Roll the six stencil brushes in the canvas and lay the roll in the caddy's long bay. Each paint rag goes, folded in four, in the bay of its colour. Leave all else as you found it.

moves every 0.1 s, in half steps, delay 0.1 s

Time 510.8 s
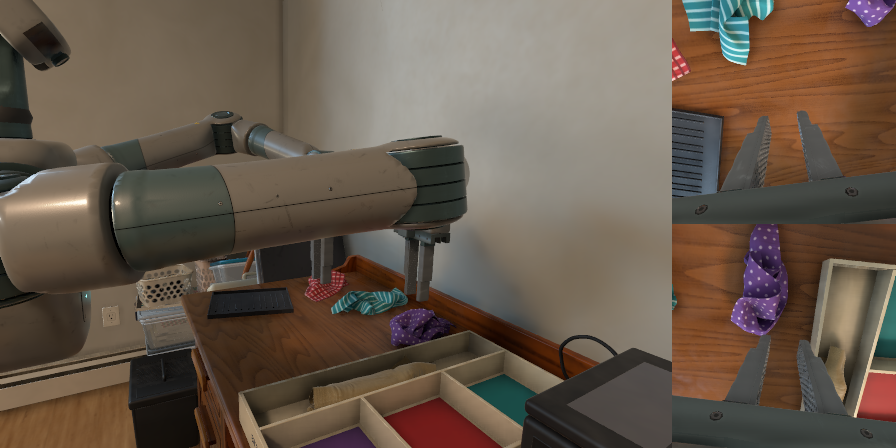C510 R543573448499600499542500409032e522506367 L492574477500600499553499415032e420487519

R507504541501504498500 L536502613
R508506539501504498500 L541502613
R510506535501504498500 L542504603e514526499
R509506530 L542506587
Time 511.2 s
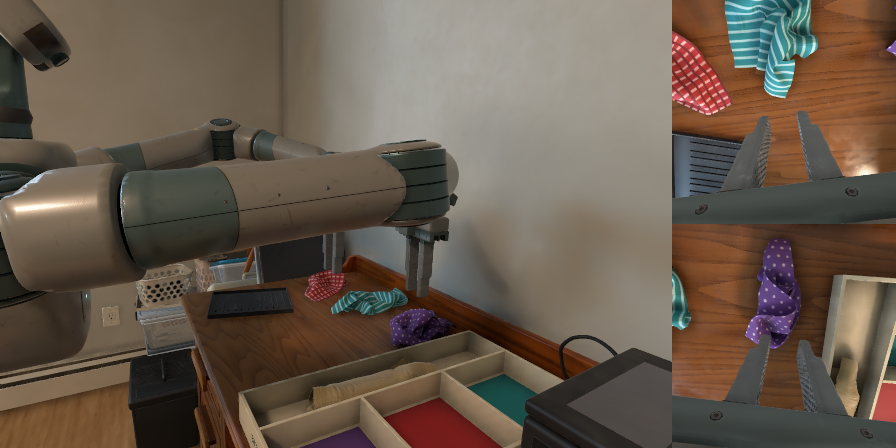C510 R545574456500600500540500408032e520507375 L500574498499600499553499415032e419492521

R506504522500502500500 L535502565
R504502514500502500500 L528502545
R501500507 L516500525
hold
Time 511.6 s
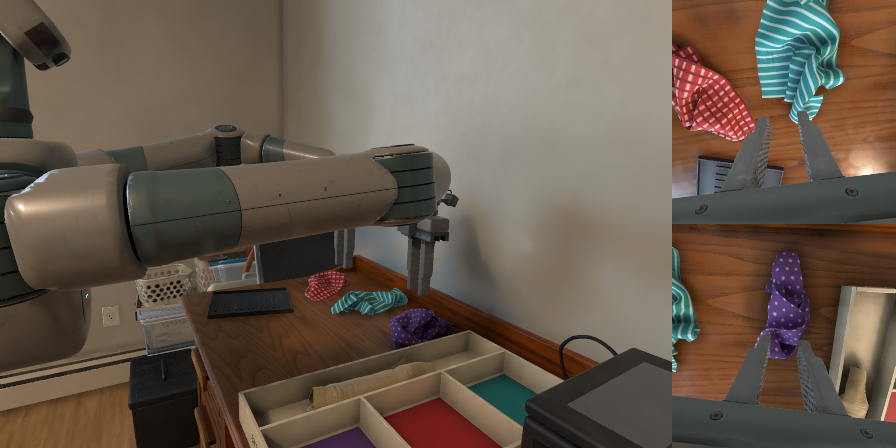C510 R547575460500600499538500408032e518508380 L506575510499600499553499415032e422495520

R498498499
hold
hold
hold
